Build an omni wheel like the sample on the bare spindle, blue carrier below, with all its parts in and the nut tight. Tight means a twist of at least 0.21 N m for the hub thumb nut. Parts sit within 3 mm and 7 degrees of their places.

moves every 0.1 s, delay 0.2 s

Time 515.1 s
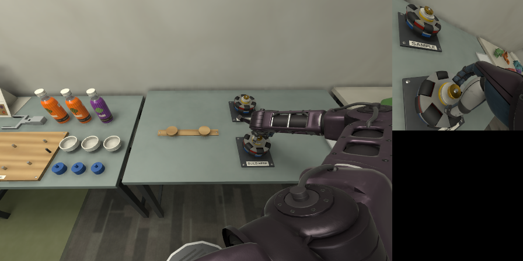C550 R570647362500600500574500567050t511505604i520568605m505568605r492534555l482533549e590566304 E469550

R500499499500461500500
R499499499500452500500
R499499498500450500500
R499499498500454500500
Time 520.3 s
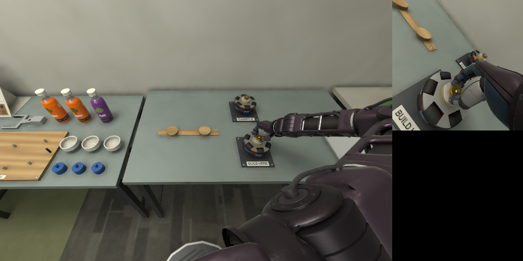C550 R569647361499600500471500596020t510523604i520553605m505558605r491534548l482535543e597556298 E469550

R506499501501510498500t503526490i498488496m499479491
Rt497518493m499479490r500501500
Rt495512495i499490496m499485494
Rt497511495m498486494l499500500
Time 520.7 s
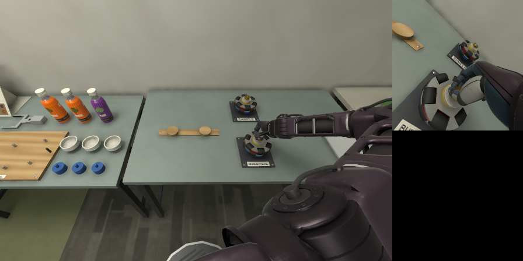C550 R569647362499600500498500600000t521539599i519547603m506555605r492535547l482535543e597557298 E469550

Rt495502500i499498499m498492497r500500501l500499501
Rt492483505i501512502m499506500r500499503l501498505
Rt490470505i500521501m500515500r500499505l501499504
Rt489466504i500517501m500516500r500499504l500499506
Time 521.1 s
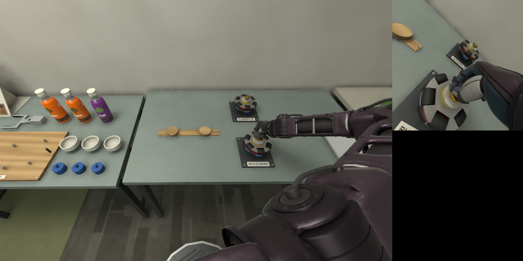C550 R568647362499600500499500600000t522540600i520547604m506555605r492536547l481535543e597557298 E469550

Rt487461503i500514500m500512500
Rt487471499i500507500r500500502
Rt497493500m499501500
R498497500t501505501r500500502
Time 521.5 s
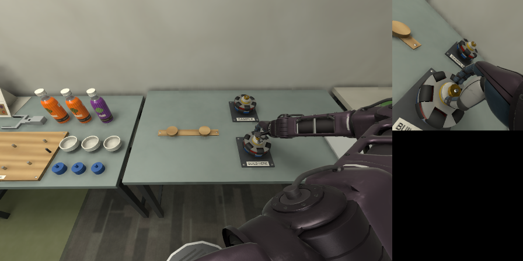C550 R570647362500600500500500600045t514511604i520566605m506570605r492534552l482533549e597556298 E469550

R499486499t503509501l501500500
R500474497
R497463491r500500501
R493458486
